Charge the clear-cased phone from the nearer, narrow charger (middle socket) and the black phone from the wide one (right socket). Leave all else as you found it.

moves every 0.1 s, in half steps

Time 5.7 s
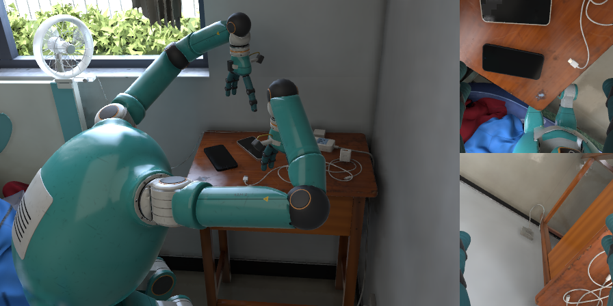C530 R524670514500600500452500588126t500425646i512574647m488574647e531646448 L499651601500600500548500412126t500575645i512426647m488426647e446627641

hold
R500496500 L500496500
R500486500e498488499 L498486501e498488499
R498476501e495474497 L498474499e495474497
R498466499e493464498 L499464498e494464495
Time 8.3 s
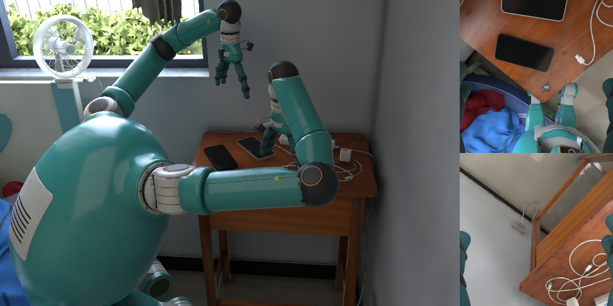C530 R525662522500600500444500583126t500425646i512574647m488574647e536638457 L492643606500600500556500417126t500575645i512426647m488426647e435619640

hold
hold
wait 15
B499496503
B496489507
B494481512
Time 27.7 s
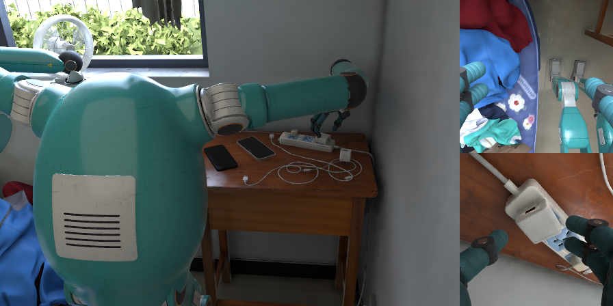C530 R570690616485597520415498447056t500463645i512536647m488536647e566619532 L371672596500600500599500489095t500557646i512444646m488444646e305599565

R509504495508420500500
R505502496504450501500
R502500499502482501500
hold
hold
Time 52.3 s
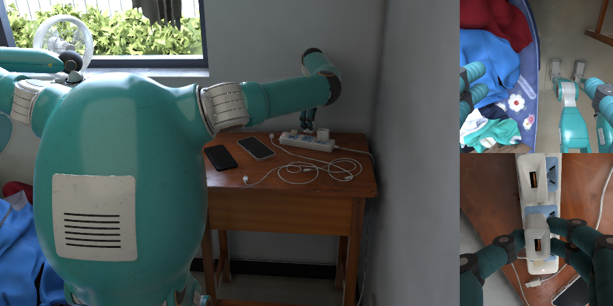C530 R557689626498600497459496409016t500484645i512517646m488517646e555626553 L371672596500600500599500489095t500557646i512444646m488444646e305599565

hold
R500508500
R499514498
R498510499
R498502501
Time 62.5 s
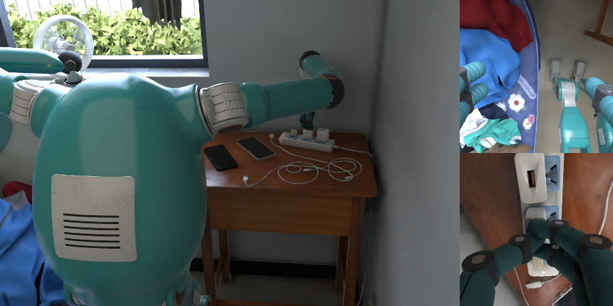C530 R556690625500600502459502409000t500500643i512500643m488498643e557627550 L371672596500600500599500489095t500557646i512444646m488444646e305599565

R499500498t500512493m500493497
R501484498m500493497
R502452499t500503497i500501499m500501499
R500430500500500500500t500484502i500515502m500516502
R498452501t500478503i500520502m500526502
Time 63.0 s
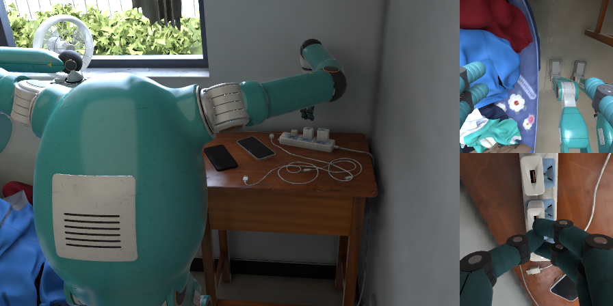C530 R556679625500600501460500409000t500494643i512509645m488506645e558622550 L371672596500600500599500489095t500557646i512444646m488444646e305599565

R500486500t500473503i500519502m500523502
Rt500481502i500516501m500518501
Rm500509500
hold
hold
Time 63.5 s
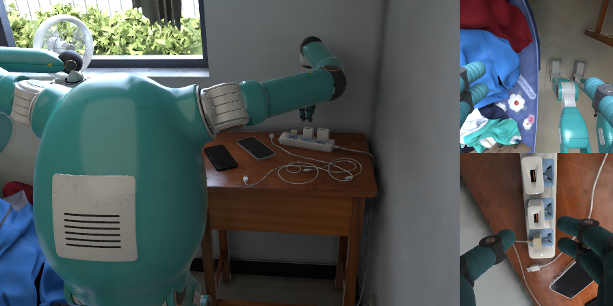C530 R556678625500600500460500409040t500471646i512528647m488528647e558621550 L371672596500600500599500489095t500557646i512444646m488444646e305599565

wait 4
R500502500
hold
hold
hold
Rt500497501i500503501m500502501
Rt500487503i500514503m500513503
Rt500472503i500525503m500524503
Rt500462500i500537500m500537500
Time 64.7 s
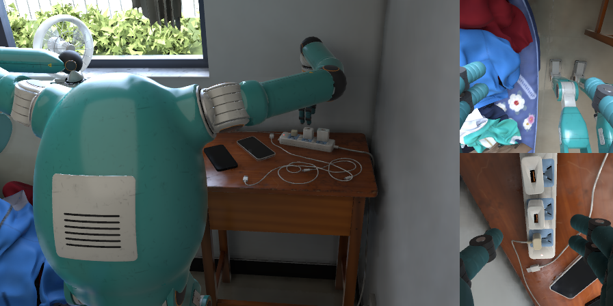C530 R556679625500600500460500409067t500457649i512541650m488541649e558621550 L371672596500600500599500489095t500557646i512444646m488444646e305599565

Rt500468497i500533497m500533497
hold
Rt500492497
hold
hold
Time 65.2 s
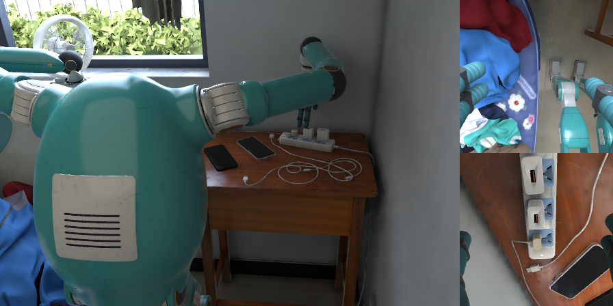C530 R556679625500600500460500409126t500426646i512573647m488573647e558621550 L371672596500600500599500489095t500557646i512444646m488444646e305599565

R469504509500530500500t500508500i500492500m500492500
R436506517500560500500t500512500i500488500m500488500
R425506523500568500500t500511500i500489500m500489500
R428508524500568500500t500508499i500490499m500489499
R433520527500562500500t500507500i500490500m500489500
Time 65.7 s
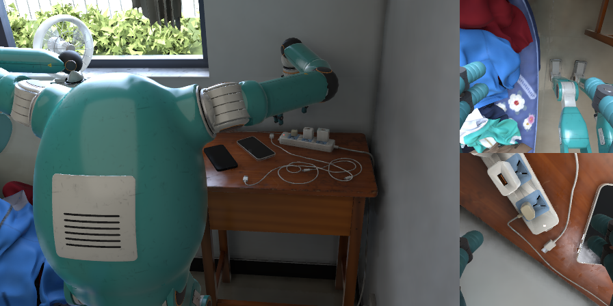C530 R540681631500600500418500443101t500439646i512558647m488557647e553624556 L371672596500600500599500489095t500557646i512444646m488444646e305599565

R436536532500556500500t500506500i500489500m500489500
R441554539500548500500t500506500i500488500m500488500
R448564541500540500500t500507500i500489498m500488496
R464562527500526500500t500508500i500489493m500488491e463526528
R483554513500514500500t500508500i500488487m500487485
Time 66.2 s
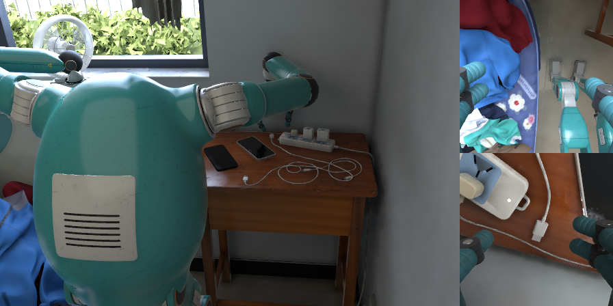C530 R527696639500600500403500476072t500450646i512540643m488538641e542632566 L371672597500600500599500489095t500557646i512444646m488444646e305599565

R495546506t500509497i500488486m500489488
R498542501t500509493i500490490m500490492
R500524500t500509490i500490496m500490498
Rt500512486i500491499m500494499
Rt500511490i500495500m500495500
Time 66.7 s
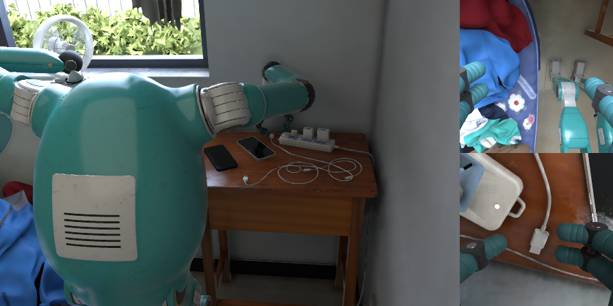C530 R526703640500600500403500477040t500467633i512524631m488524631e540636567 L371672596500600500599500489095t500557646i512444646m488444646e305599565

R500500500t500508494i500496500m500497500
Rt500506498
Rt500505500
Rt500506500
hold
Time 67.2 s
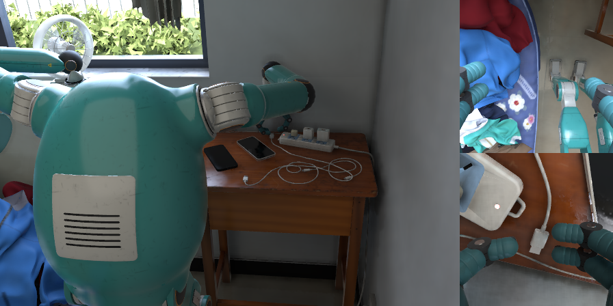C530 R526703640500600500403500477028t500476629i512521631m488521631e540636567 L371672596500600500599500489095t500557646i512444646m488444646e305599565

R500498500
hold
hold
hold
R499508502
R497516503500502500500
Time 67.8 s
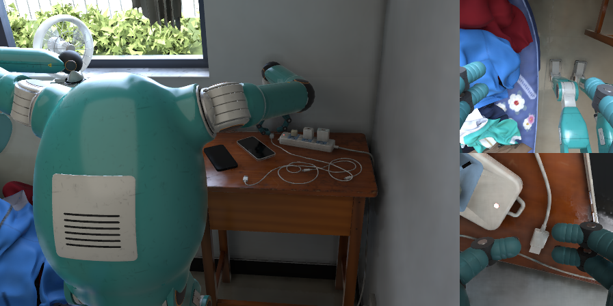C530 R526704640500600500403500477026t500478629i512521631m488521631e540636567 L371672596500600500599500489095t500557646i512444646m488444646e305599565

R496520501
R498518501500502500500
R498518501500502500500
R499518502
hold
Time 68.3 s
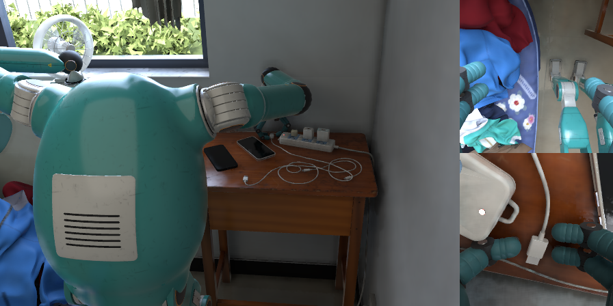C530 R525709640500600500402500479026t500478629i512521631m488521631e538638568 L371672596500600500599500489095t500557646i512444646m488444646e305599565

hold
R500500500
hold
Rt500502500i500496500m500496500
Rt500503500i500495500m500495500
Rt500503500i500495500m500495500
Rt500504500i500495500m500495500
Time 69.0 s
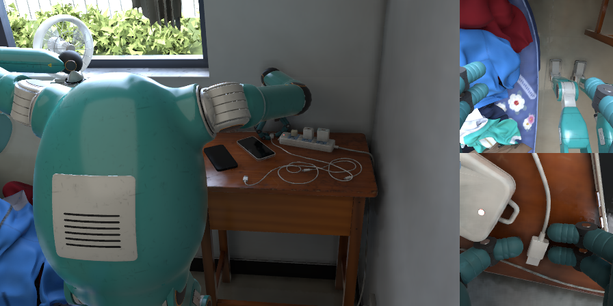C530 R525709640500600500402500479020t500480629i512517631m488517631e538639568 L371672596500600500599500489095t500557646i512444646m488444646e305599565

Ri500495500m500495500
Rt500503500i500495500m500495500
Rt500504500i500495500m500495500
Rt500504500i500495500m500495500
Rt500499500i500494500m500500499
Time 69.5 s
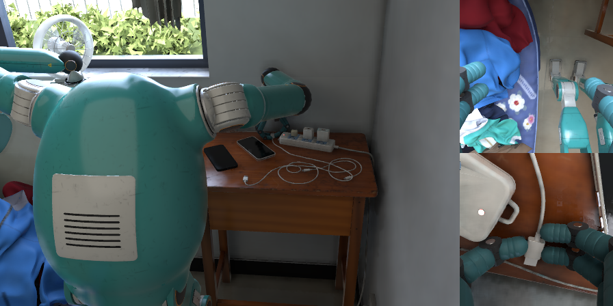C530 R525709640500600500402500479010t500484630i512511632m488511631e538639568 L371672596500600500599500489095t500557646i512444646m488444646e305599565

Ri500494499m500500499
Ri500493499
Ri500494499
Ri500494499
Rt500504499i500498499m500499500
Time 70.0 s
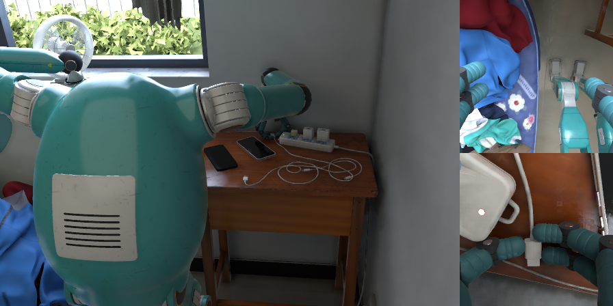C530 R525709640500600500402500479009t500482630i512504632m488512631e538639568 L371672596500600500599500489095t500557646i512444646m488444646e305599565

Rt500506498i500498498m500497499
Rt500508497i500496497m500495498
hold
hold
R500494500
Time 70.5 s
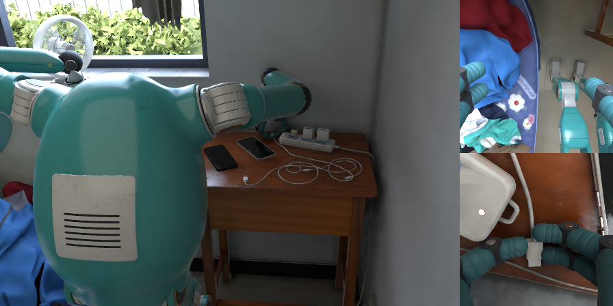C530 R525708640500600500402500479007t500484630i512505632m488512631e538639568 L371672596500600500599500489095t500557646i512444646m488444646e305599565

R500488500
R500484500t500506497
R500484500
R502486499
R502486499
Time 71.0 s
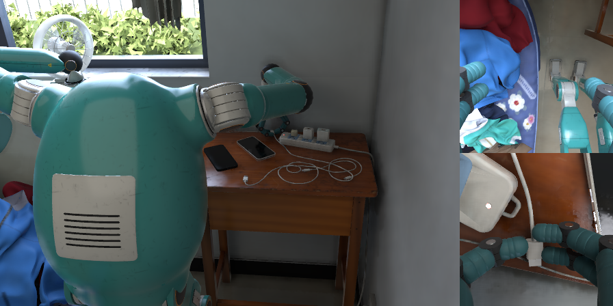C530 R526705640500600500402500479007t500484630i512505632m488512631e539637567 L371672596500600500599500489095t500557646i512444646m488444646e305599565

hold
hold
hold
R514460492505494496500
R530422482509484489500
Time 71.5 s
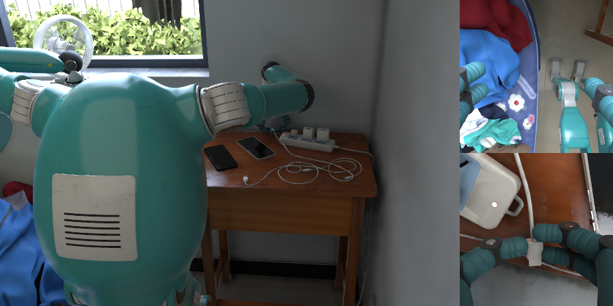C530 R526703640500600500402500478007t500484630i512505632m488512631e541635566 L371672596500600500599500489095t500557646i512444646m488444646e305599565

R539420476512474484500
R536438474515466481500
R534454475522458475500e555460446
R532466476524452470500
R534474473526448467500
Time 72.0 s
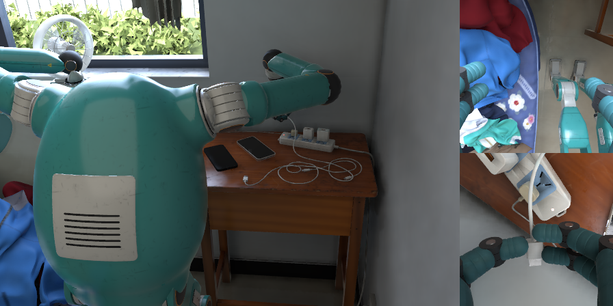C530 R537684633519595523420529448007t500484630i512505632m488512631e556624552 L371672596500600500599500489095t500557646i512444646m488444646e305599565

R534474473526446467500
R534474473526446467500
R534474475526448467500
R531482478518454461500
R529490479509460453500
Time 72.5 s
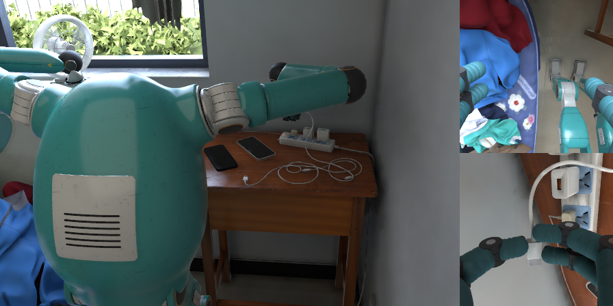C530 R547677627529578555468563429007t500484630i512505632m488512631e566615532 L371672596500600500599500489095t500557646i512444646m488444646e305599565

R528498483503466447500
R529502487498470440500
R529504487498474438500
R527506486498474438500
R527504486498474438500
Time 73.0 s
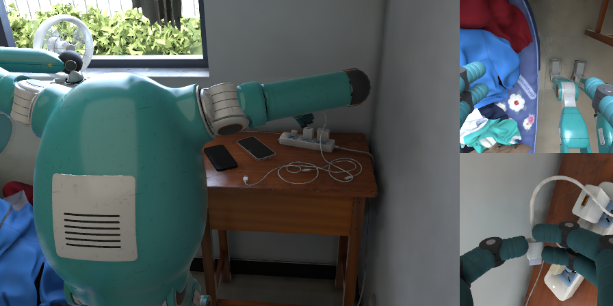C530 R554677624548558566521565427007t500484630i512505632m488512631e567616529 L371672596500600500599500489095t500557646i512444646m488444646e305599565

R529504485497474436500
R529506487497474436500
R531506486498474438500
R531506486498474438500
R531506486498474438500
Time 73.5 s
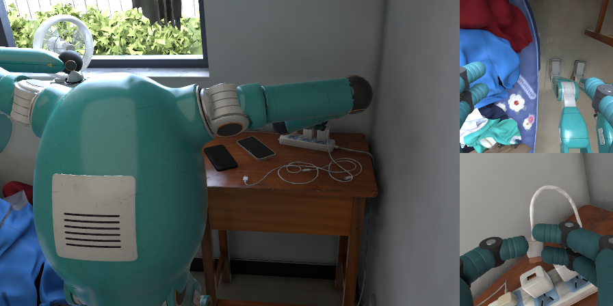C530 R564677620555525580574530439007t500484630i512505632m488511631e568619525 L371672596500600500599500489095t500557646i512444646m488444646e305599565

R529506487497474442500
R526508488498478451500
R515514495498486467500
R507518504500494485500
R502522508
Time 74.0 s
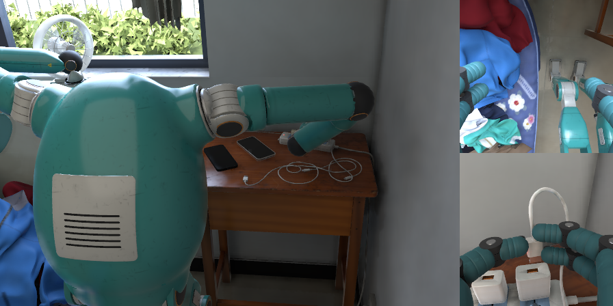C530 R569680618547507588588498453007t500484630i512505632m488511631e569622523 L371672596500600500599500489095t500557646i512444646m488444646e305599565

R500522508
R500514506500500500500
hold
hold
R501500502495502504500
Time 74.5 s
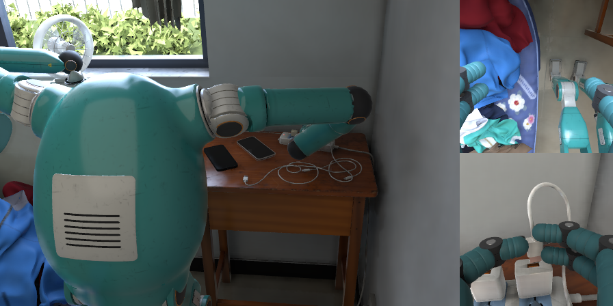C530 R569683619547507588588497453007t500484630i512505632m488511631e568625524 L371672596500600500599500489095t500557646i512444646m488444646e305599565

R501504504490504507500
R499504504486504508500
R499504502486504508500
hold
R500502500
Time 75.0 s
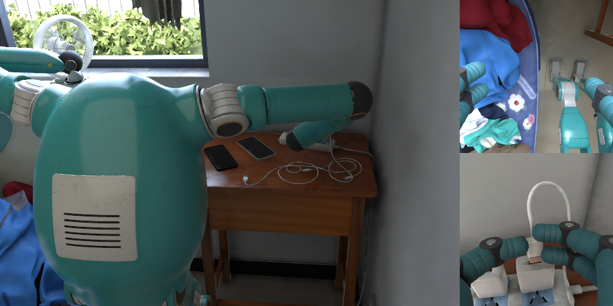C530 R569684620549518585587498450007t500484630i512505632m488511631e568622524 L371672596500600500599500489095t500557646i512444646m488444646e305599565

hold
hold
R500502500
R501506502
R501506504
R501506504e498502507
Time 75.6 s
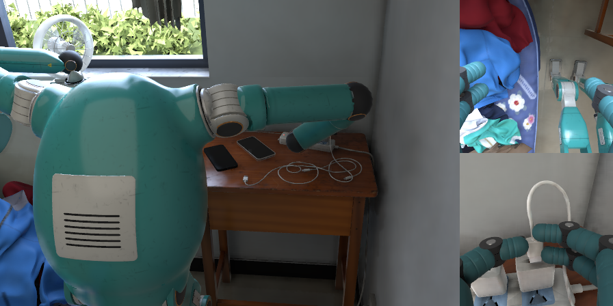C530 R569685620549518585587498450007t500484630i512505632m488511631e568623524 L371672596500600500599500489095t500557646i512444646m488444646e305599565

Re498498507
hold
hold
hold
hold
R500502500
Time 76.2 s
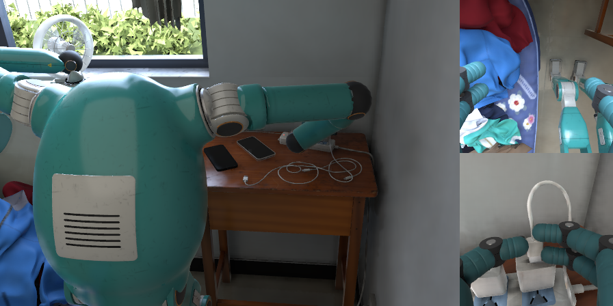C530 R569686621549518585587498450007t500484630i512505632m488511631e568623525 L371672596500600500599500489095t500557646i512444646m488444646e305598565

R499506498
hold
R500504500
hold
hold
R498504501t500510495i500492495m500492496
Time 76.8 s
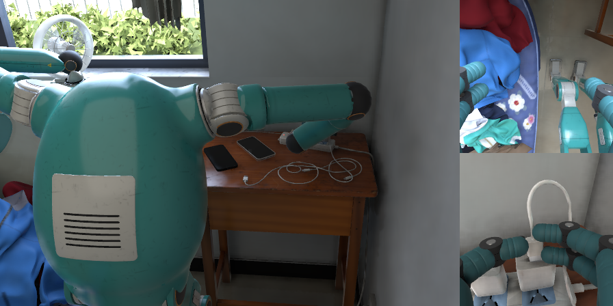C530 R569686621549518585587498450007t500484630i512505632m488511631e568623525 L371672596500600500599500489095t500557646i512444646m488444646e305598565

Rt500515491i500487491m500487493
R498504501501502504500t500518488i500485489m500485491
R498502501502502508500m500484491
R498502501505502509500t500518488i500486490
R498502501504502507500
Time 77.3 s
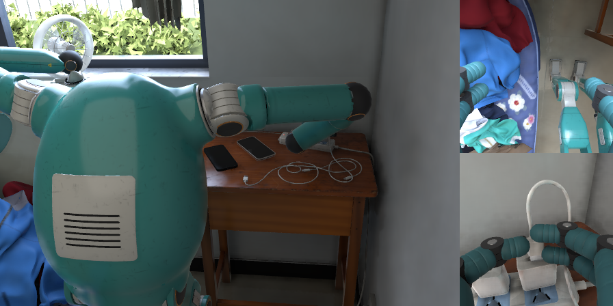C530 R569686620550518585586504449005t500485630i512503631m488512631e568623525 L371672596500600500599500489095t500557646i512444646m488444646e305598565

R496504499
R495506497501500502500i500486490m500483490
R497506497
R499508498
R502508501
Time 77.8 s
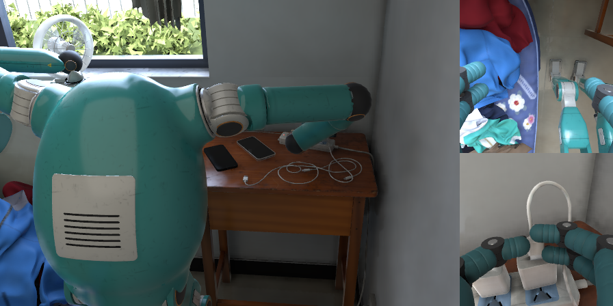C530 R569686620550518585586505449005t500486630i512503631m488512632e568624525 L371672596500600500599500489095t500557646i512444646m488444646e305598565

R501510502
R499510504
R499512504
R497512503
R494514502
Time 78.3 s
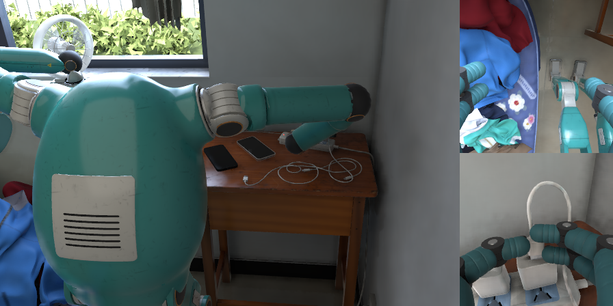C530 R569687621550518585586505448005t500486630i512503631m488512632e568624526 L371672596500600500599500489095t500557646i512444646m488444646e305598565

R494514500
R495512497
hold
R497512497
R499512496
R499512498
R500512500
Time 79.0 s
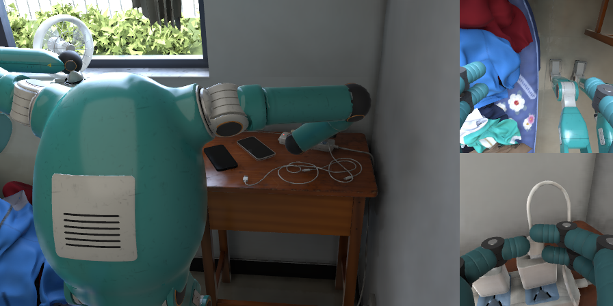C530 R569687620550518585586505449005t500486630i512503631m488512632e568624525 L371672596500600500599500489095t500557646i512444646m488444646e305598565

R501512502
hold
R498512501
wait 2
R500506500
R502500499t500518488m500483490
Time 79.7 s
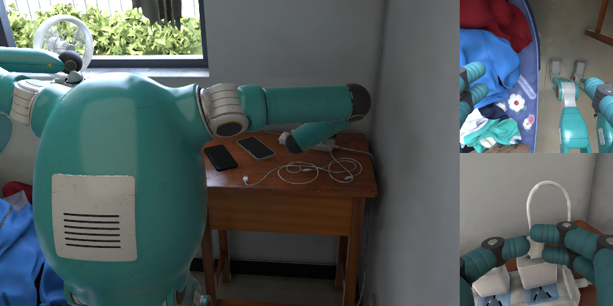C530 R569687620550519585586505449005t500486630i512503631m488512632e568624525 L371672596500600500599500489095t500557646i512444646m488444646e305598565

R502500501t500512491i500494494m500489493
Rt500500498i500509498m500501497
Rt500492500i500518500m500510499
Rt500489501i500518500m500512499
Rt500489502i500514501
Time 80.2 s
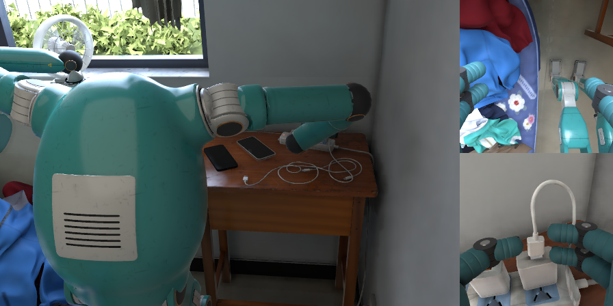C530 R569687621550519585586505449021t500480630i512517631m488519630e568624525 L371672596500600500599500489095t500557646i512444646m488444646e305598565

Rt500495500i500506500m500505500
Rt500500499m500501500
R500500500
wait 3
R499498496
R493494483
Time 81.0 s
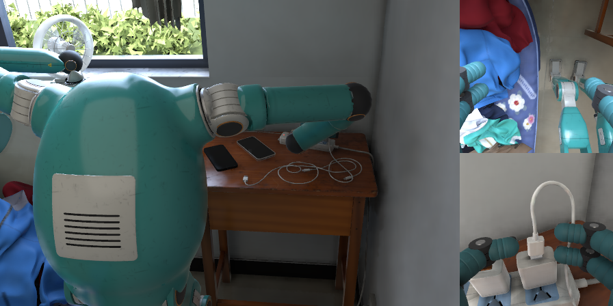C530 R569686620550519585586505449030t500476629i512523631m488523630e568623525 L371672596500600500599500489095t500557646i512444646m488444646e305598565

R487488472499502504500
R490484480494514516500
R496482495488526531500
R502482508484536543500
R503480516482542551500
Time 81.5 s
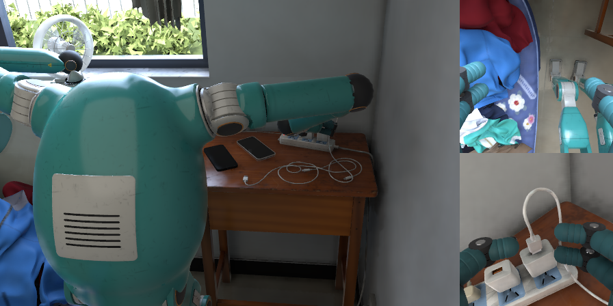C530 R568683617558536573572518433030t500476629i512523631m488523630e568617525 L371672596500600500599500489095t500557646i512444646m488444646e305598565

R504480520481544554500
R506480519481546554500
R508482519479546556500
R508482519479546556500
R508482519481546556500
